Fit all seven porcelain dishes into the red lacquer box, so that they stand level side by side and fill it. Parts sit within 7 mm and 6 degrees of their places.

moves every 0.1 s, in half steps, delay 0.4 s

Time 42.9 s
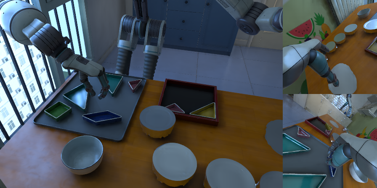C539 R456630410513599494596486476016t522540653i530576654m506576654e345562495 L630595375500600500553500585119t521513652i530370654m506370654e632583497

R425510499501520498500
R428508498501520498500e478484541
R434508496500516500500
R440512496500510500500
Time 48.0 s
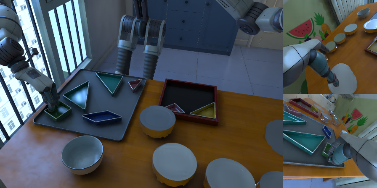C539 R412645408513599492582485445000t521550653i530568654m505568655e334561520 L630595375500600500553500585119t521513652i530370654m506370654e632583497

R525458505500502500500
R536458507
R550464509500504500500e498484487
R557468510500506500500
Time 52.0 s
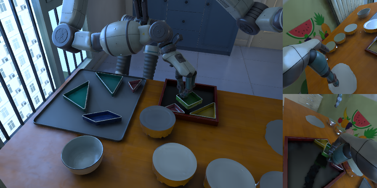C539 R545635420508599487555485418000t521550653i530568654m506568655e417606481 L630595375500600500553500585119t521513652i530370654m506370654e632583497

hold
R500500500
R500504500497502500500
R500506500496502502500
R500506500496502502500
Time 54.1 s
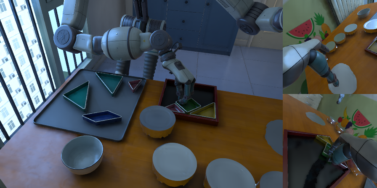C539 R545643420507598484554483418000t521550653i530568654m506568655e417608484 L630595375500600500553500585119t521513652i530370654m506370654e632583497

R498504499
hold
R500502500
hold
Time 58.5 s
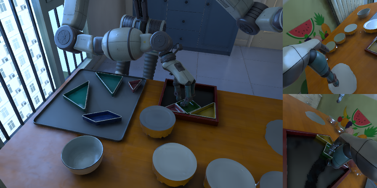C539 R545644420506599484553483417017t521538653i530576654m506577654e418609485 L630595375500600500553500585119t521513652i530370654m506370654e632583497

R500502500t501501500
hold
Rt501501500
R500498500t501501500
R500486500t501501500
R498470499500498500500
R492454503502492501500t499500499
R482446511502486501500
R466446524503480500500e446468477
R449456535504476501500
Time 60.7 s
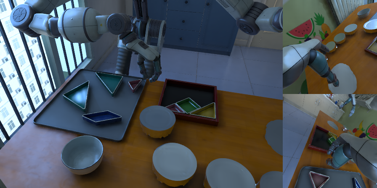C539 R508630444508599493586489451016t521539653i530576654m506577654e370587488 L630595375500600500553500585119t521513652i530370654m506370654e632583497

R493520502
R499506502502500501500
hold
hold
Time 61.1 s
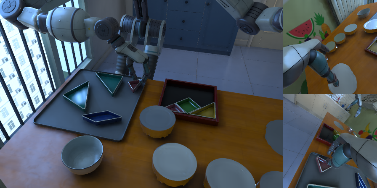C539 R498637448508600496591491460016t521539653i530576654m506577654e360581493 L630595375500600500553500585119t521513652i530370654m506370654e632583497

R500502500
R500506503
R500510506
R500510506
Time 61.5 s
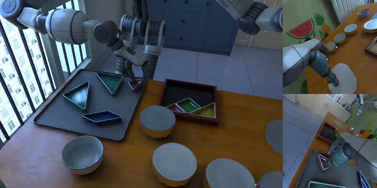C539 R497639449508600497592491461016t521539653i530576654m506577654e360581493 L630595375500600500553500585119t521513652i530370654m506370654e632583497

R500510503
R499512502
R498514499
R498514499
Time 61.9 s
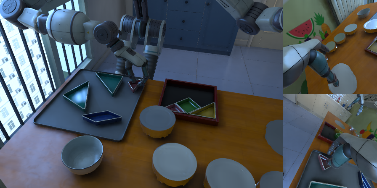C539 R498640449508600497592492461016t521539653i530576654m506577654e360582494 L630595375500600500553500585119t521513652i530370654m506370654e632583497

R500512500
R499512502
R500510500
R500506500
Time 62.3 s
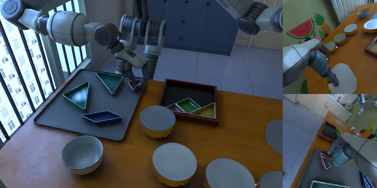C539 R497643450508600497591492461016t521539653i530576654m506577654e360583495 L630595375500600500553500585119t521513652i530370654m506370654e632583497

R500500500
hold
Rt501500501
hold
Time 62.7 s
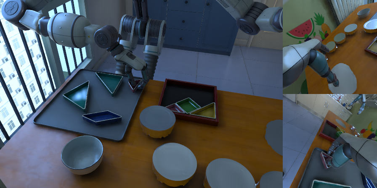C539 R497645450508600497592492461016t521539653i530576654m506577654e361583496 L630595375500600500553500585119t521513652i530370654m506370654e632583497

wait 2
Rt500502500i500499500m500499500
Rt500506500i500496500m500496500
hold
Rt500506499i500496500m500496500
Rt500505499i500495500m500496500
Rt500505500m500496500
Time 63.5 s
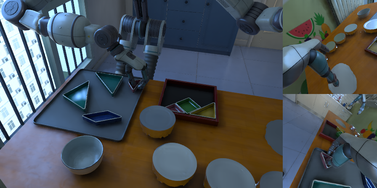C539 R497645450508600497592492461016t521540654i530576654m506576654e361583496 L630595375500600500553500585119t521513652i530370654m506370654e632583497

Ri500495500m500496500
Rt500498500i499500500m500498500
Rt501505498i499496498m500499499
Rt501512495i499492496m500497498
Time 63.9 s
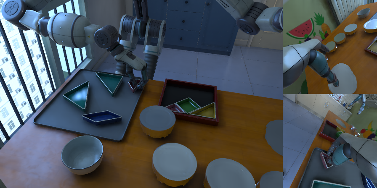C539 R497645450508600497592492461004t521547653i530571655m506571654e361583496 L630595375500600500553500585119t521513652i530370654m506370654e632583497

Rt502518494i500489496m500496498
Rt502516494
hold
R500498500
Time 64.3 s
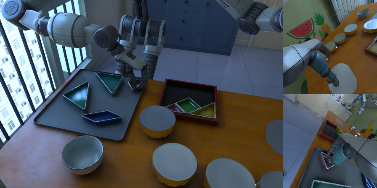C539 R497645450508600497592492461001t521548653i530569655m506569654e361583496 L630595375500600500553500585119t521513652i530370654m506370654e632583497

R501488498m501495497
R501476498
R504464498
R505456497
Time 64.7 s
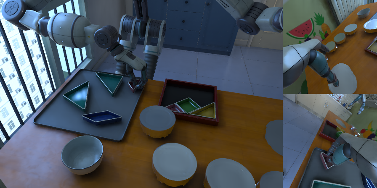C539 R497645450508600497592492461000t522550652i530568654m506569654e361584496 L630595375500600500553500585119t521513652i530370654m506370654e632583497

R516450493500498500500
R529448491
R546456484500496500500
R559464477500496500500
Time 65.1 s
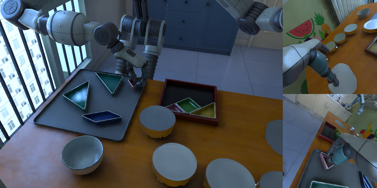C539 R498641449508600497591491461000t522550652i530568654m506569653e360582495 L630595375500600500553500585119t521513652i530370654m506370654e632583497

R570472473500496500500e560498436
R575478475500496500500
R579484473500494500500
R580486471500494500500
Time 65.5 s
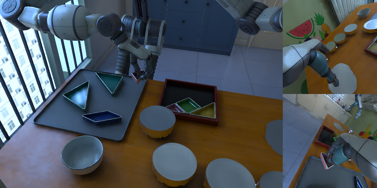C539 R503631447508600497592491462000t522550652i530568654m506569653e364580487 L630595375500600500553500585119t521513652i530370654m506370654e632583497

R581490467500496500500
R583492468498496499500
R583496468498494499500e578496456
R583496468
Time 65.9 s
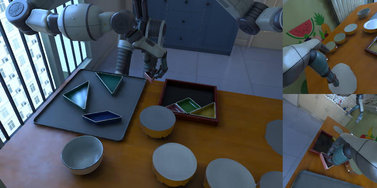C539 R519626442508600497593492465000t522550652i530568654m506569653e378580474 L630595375500600500553500585119t521513652i530370654m506370654e632583497

R581498470498496499500
R579502470498496499500
R574506472498496499500
R570512473498496499500e568494476
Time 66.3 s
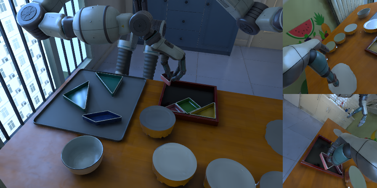C539 R536624435508600498595492469000t522550652i530568654m506569653e395580464 L630595375500600500553500585119t521513652i530370654m506370654e632583497

R561520478500496500500
R551524481500496500500
R540530484
R529534488e533532517
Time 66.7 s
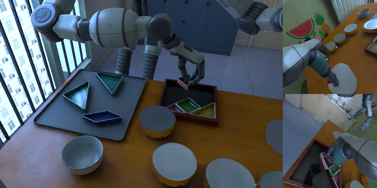C539 R553625428508600498596492472000t522550652i530568654m506569653e412580457 L630595375500600500553500585119t521513652i530370654m506370654e632583497

R515534495e522542527
R506530500498500499500e513540527
R503516500
hold
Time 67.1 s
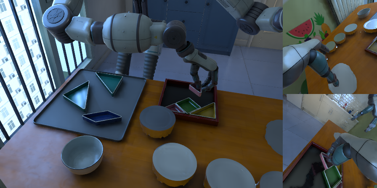C539 R564630424508600499596492475000t522550652i530568654m506569653e423580454 L630595375500600500553500585119t521513652i530370654m506370654e632583497

Rt501515495m500496499
hold
hold
R496504499
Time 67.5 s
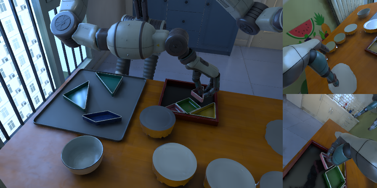C539 R567636423508600498596492475000t522550652i530568654m506569653e427587459 L630595375500600500553500585119t521513652i530370654m506370654e632583497

R494506498500500497500
R494508498501500496500
R494508498501500496500
R495510496
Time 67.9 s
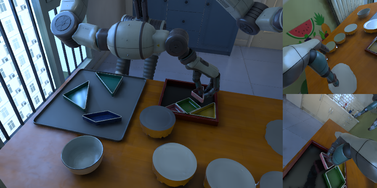C539 R567636423508600498596491475000t522550653i530568654m506569654e427587459 L630595375500600500553500585119t521513652i530370654m506370654e632583497

R498510499
R502510501
R500512503
R499510502
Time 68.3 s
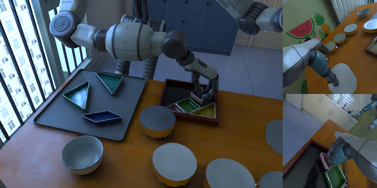C539 R566637423511599498596489475000t522550653i530568654m506569654e425588460 L630595375500600500553500585119t521513652i530370654m506370654e632583497

R500508500
R498508499
R498508499
R500508497
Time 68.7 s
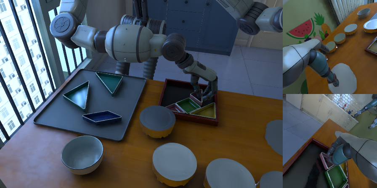C539 R566639423511599498596489475000t522550653i530568654m506569654e425589461 L630595375500600500553500585119t521513652i530370654m506370654e632583497

R500508497
R498508499
R498508499
R500506500
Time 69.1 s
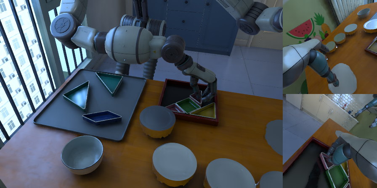C539 R565641423511599498596489475000t522550653i530568654m506569654e425589462 L630595375500600500553500585119t521513652i530370654m506370654e632583497

R501504498
R501502498
R501502498
R500504500
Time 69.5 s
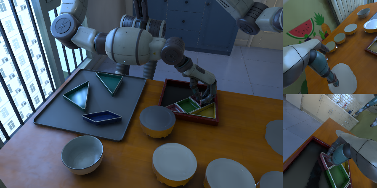C539 R565643422511599499596489475000t522550653i530568654m506569654e425590462 L630595375500600500553500585119t521513652i530370654m506370654e632583497

R498504499
R500500500
Rm500495497
hold
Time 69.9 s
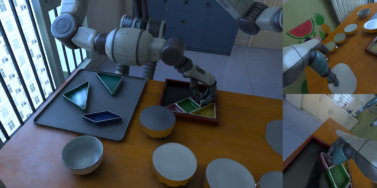C539 R565644422511599498596489475000t522550653i530568654m506569654e426590462 L630595375500600500553500585119t521513652i530370654m506370654e632583497

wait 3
Rt501513496i499492497m500496499
Rt500505498i500496499m500498499
Rt500499500i501500500m500500499
Ri500501500m500501500
Rm500501500
Rt500499500i500501500m500501500
Rt500498500i500502500m500503500
Rt500493500i500505500m500505500
Rt500492500
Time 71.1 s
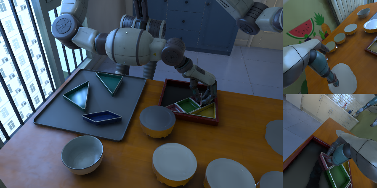C539 R566644422511599498596489475001t521548653i530569655m506570654e426590462 L630595375500600500553500585119t521513652i530370654m506370654e632583497

Rt500491500
Rt500493501m500500501
R498498499t500494501
R497496500
R499496502
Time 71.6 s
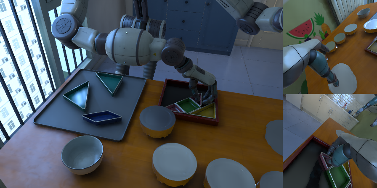C539 R566644422511599498596489475010t521544652i530574655m506575654e426590462 L630595375500600500553500585119t521513652i530370654m506370654e632583497

Rt500502500
Rt500504500
hold
hold
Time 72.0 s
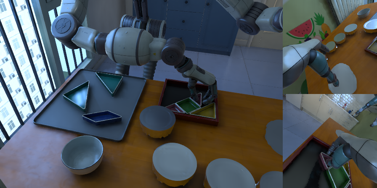C539 R565643422511599498596489475017t521537653i530575655m506575655e426590462 L630595375500600500553500585119t521513652i530370654m506370654e632583497

R500494500
R498488499
R498482499
R498480499
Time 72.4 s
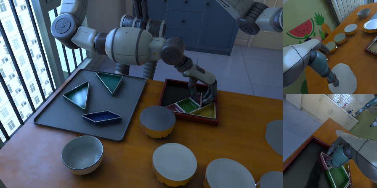C539 R565643422511599498596489475015t521540653i530575655m506575655e426590462 L630595375500600500553500585119t521513652i530370654m506370654e632583497

R496476499500502500500
R493474496500504500500
R487474497500510500500
R483474496500516500500
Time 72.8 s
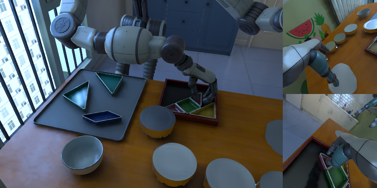C539 R565641422511599498596489475014t521540653i530575655m506575655e425589461 L630595375500600500553500585119t521513652i530370654m506370654e632583497

R474478496500522500500
R467480495500524500500
R461484496500524500500
R459484496499526502500
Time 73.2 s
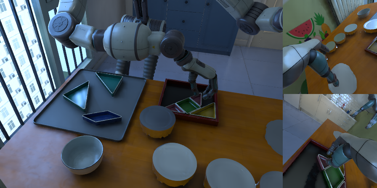C539 R564635422511599498595489471014t521540653i530575655m506575655e423588461 L630595375500600500553500585119t521513652i530370654m506370654e632583497

R454488495499528502500
R453490494499528502500
R450494491499528502500e471518528
R448496490499530502500
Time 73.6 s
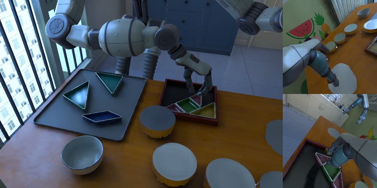C539 R557631421511599496589489456014t521540653i530575655m506575655e418592465 L630595375500600500553500585119t521513652i530370654m506370654e632583497

R445498487499532502500
R444500489500532500500
R442500487499532502500e477518530
R444500489499532502500
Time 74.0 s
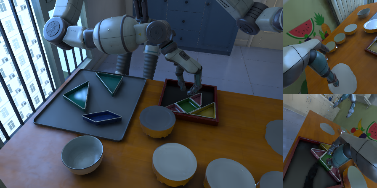C539 R547629419509599494578489439014t521540653i530575655m506575655e412596471 L630595375500600500553500585119t521513652i530370654m506370654e632583497

R446502486499534502500
R446504486499534502500
R442502484499534502500
R439498485499534502500e488512524
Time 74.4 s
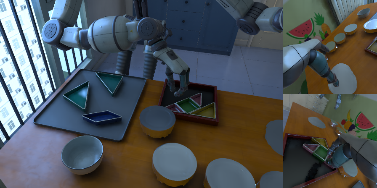C539 R535628416508599492562489422014t521540653i530575655m506575655e407601478 L630595375500600500553500585119t521513652i530370654m506370654e632583497

R441500486499534502500
R444504486499534502500
R446506486499534502500
R446504486499534502500
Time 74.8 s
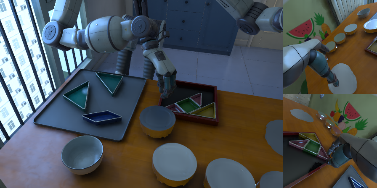C539 R523628413506599489541488409014t521540653i530575655m506575655e404605485 L630595375500600500553500585119t521513652i530370654m506370654e632583497

R446504486500532503500e500508513
R447506488500532503500
R448506487497532503500
R448506487499532502500
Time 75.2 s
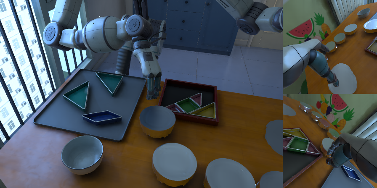C539 R510629410503599488517488402014t521540653i530575655m506575655e402608491 L630595375500600500553500585119t521513652i530370654m506370654e632583497

R451506487500530503500e503506508
R454506486500530503500
R456508486500528503500
R456510486499526502500
